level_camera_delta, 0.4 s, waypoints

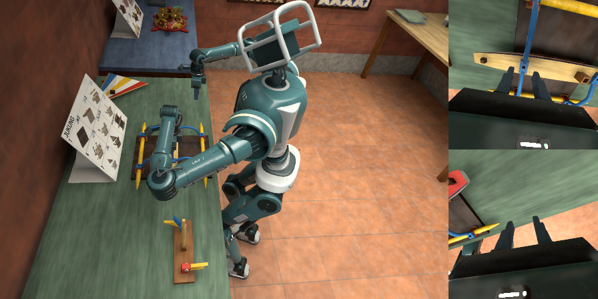R -54 923 1314, 1 100 1, 4 -1 100, 40. L -132 931 897, 0 100 0, -5 0 100, 38. Base. Camera 1062, 7 70 71, 100 -9 0

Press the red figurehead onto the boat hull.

R500500500 L478470450500532499497 B500500500
